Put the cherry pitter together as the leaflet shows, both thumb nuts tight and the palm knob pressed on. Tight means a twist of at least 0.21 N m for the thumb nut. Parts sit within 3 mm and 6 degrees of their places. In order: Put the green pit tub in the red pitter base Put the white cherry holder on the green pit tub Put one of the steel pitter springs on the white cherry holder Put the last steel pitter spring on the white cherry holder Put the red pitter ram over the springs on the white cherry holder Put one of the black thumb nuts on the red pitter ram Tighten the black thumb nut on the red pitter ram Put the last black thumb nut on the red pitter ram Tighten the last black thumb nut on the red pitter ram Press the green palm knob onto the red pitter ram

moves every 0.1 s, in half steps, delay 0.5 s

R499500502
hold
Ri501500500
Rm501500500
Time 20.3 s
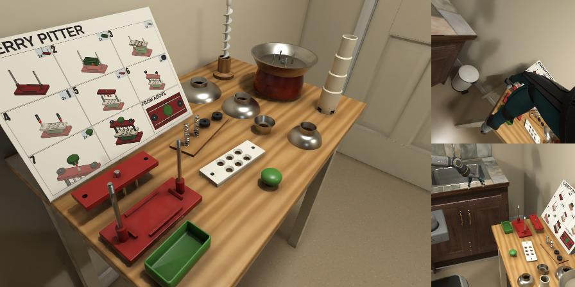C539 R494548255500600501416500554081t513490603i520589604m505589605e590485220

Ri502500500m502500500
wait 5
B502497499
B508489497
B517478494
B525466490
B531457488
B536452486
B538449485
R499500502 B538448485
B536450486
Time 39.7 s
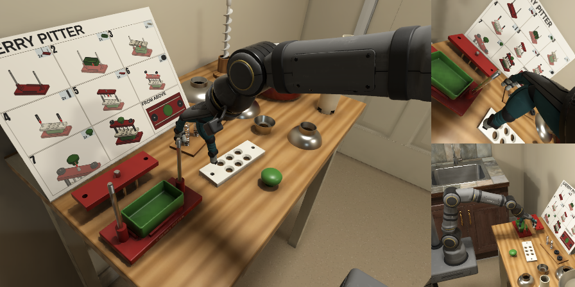C539 R498588360502600498426503568075t513495604i520583605m505583605e573520294

R526512522502502501500
hold
hold
hold
hold
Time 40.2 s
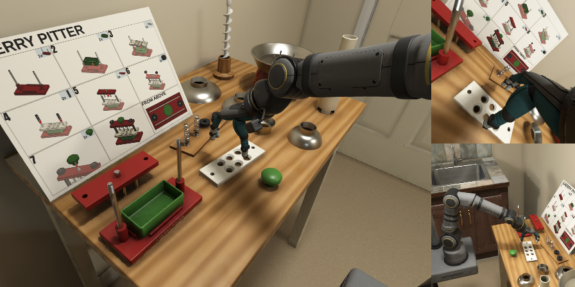C539 R515596376500600500429500571075t513495604i520583605m505583605e574521298

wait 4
R499500502
R499504502
R500522503
R503542502
R503556502
R503558502
R500548503
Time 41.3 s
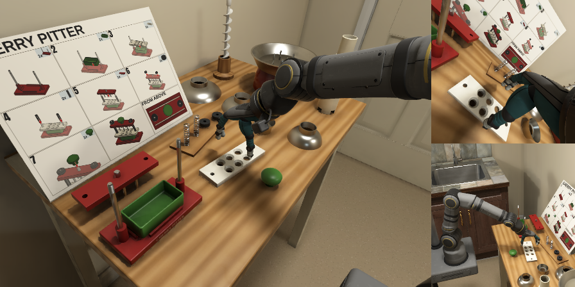C539 R517597377500600500430500571075t513495604i520583605m505583605e574521298

R502534501500502500500t500504500i500497500m500497500
R500518500t500509500i500492500m500492500
R500508500t500513500i500488500m500488500
Rt500512500i500488500m500488500
Rt500507500i500494500
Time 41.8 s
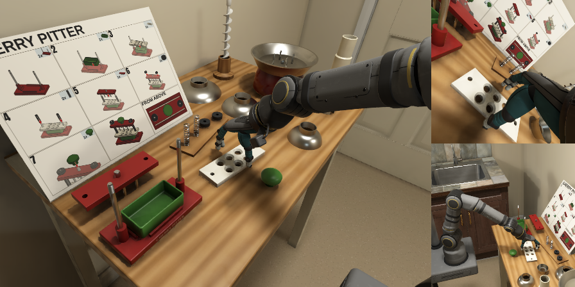C539 R517606377500600500430500571075t513495604i520583605m505583605e573522302

Ri499500500m500500499
Rt501514499i499496500m500497499
Rt501523498i499492500m500493499
Rt501521498i499491500
Rt501523497i499487499m500488498
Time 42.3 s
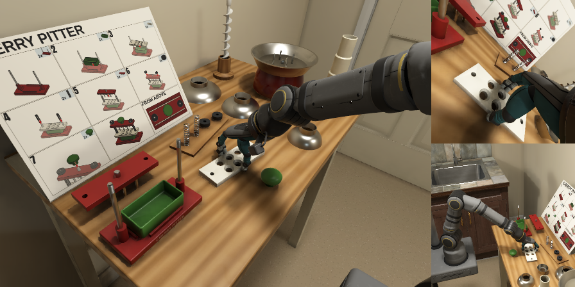C539 R517609377500600500430500572055t513505604i520572605m505572605e572522304

Ri499486499m500487498
hold
hold
R501500498
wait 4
R500480500
R500458497500498500500
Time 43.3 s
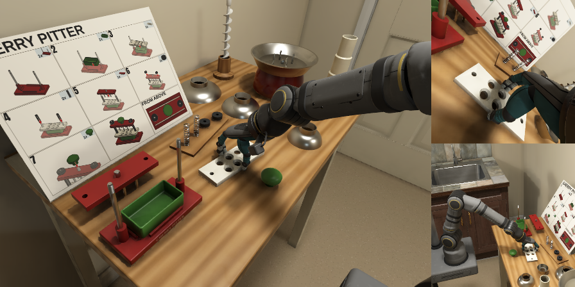C539 R517609377500600500430500572053t513508605i520573605m506573605e572522304

R497426483500494500500
R494406464500490500500
R490398443500484500500
R484398427500482500500
R477404416498482499500
R468408412498486499500
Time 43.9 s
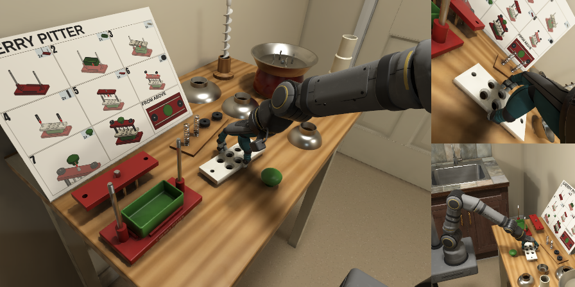C539 R517604376500600500430500571053t513508605i520573605m506573605e573522301

R455412413498490499500
R444416414
R430422419500500500500
R415432426
R399450434500504500500
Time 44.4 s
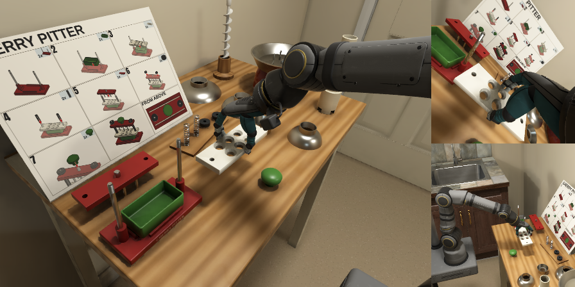C539 R515585363500600501423500563053t513508605i520572605m506573605e579520288

R391466443
R391486453
R401498463499500502500
R422504475
R443506483499498502500
